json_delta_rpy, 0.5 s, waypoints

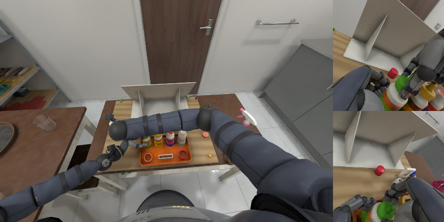R 442 77 141, 1 2 -100, 73 -68 0, 27, tips 9 25 124, 25 66 125, 7 67 125, -10 43 56, -22 42 51. L 443 81 88, 11 -93 -35, -99 -11 0, 38, tips 14 -18 124, 21 -71 126, 4 -71 125, -12 -69 122, -28 -88 110. Base. Camera 126 -7 700, 63 -6 -77, -9 -100 0

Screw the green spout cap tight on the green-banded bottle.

{"right": {"position": {"x": -0.7, "y": -1.5, "z": -0.3}, "rotation": {"roll": -0.8, "pitch": 0.4, "yaw": -17.1}, "grip": 0.13, "thumb": {"thumb_x": 15.3, "thumb_y": 30.3, "thumb_z": -10.4}, "index": {"index_x": -2.9, "index_y": -13.9, "index_z": -5.0}, "middle": {"middle_x": -0.9, "middle_y": -14.4, "middle_z": -5.3}, "ring": {"ring_x": -0.3, "ring_y": 0.4, "ring_z": -0.2}, "little": {"little_x": 0.4, "little_y": 0.0, "little_z": 0.0}}, "left": {"position": {"x": 0.1, "y": 0.4, "z": -0.4}, "rotation": {"roll": -0.1, "pitch": 0.1, "yaw": 0.2}, "grip": 0.25, "thumb": {"thumb_x": 2.7, "thumb_y": -28.7, "thumb_z": -7.8}, "index": {"index_x": 0.1, "index_y": 16.9, "index_z": -5.3}, "middle": {"middle_x": 0.9, "middle_y": 10.8, "middle_z": -3.1}, "ring": {"ring_x": -0.2, "ring_y": 4.4, "ring_z": -0.7}, "little": {"little_x": -0.1, "little_y": -0.2, "little_z": 0.2}}, "base": {"forward": 0.1, "left": 0.0, "turn_left": 0.0}}
